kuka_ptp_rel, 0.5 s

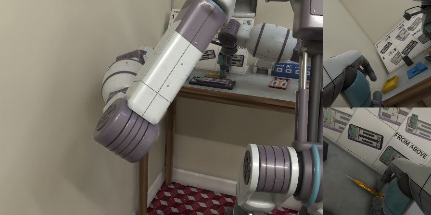R joints 77 9 -76 97 16 -97 83, 669 181 820, 0 0 -100, 99 -15 0, 9, tips 24 37 134, 26 79 136, 9 54 93. L joints -16 23 35 129 60 -20 -26, 471 499 879, 68 7 -73, -73 4 -68, 15, tips 24 -33 133, 26 -83 135, 8 -54 93. Torso joints 468. Base. Camera -870 237 1254, 92 13 -37, 16 -99 3

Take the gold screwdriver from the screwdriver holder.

R: GRIP(0.0)
R: SET_thumb({thumb_x 0.2, thumb_y 5.3, thumb_z 0.1})
R: SET_index({index_x 1.1, index_y -8.0, index_z -0.2})
L: GRIP(15.4)
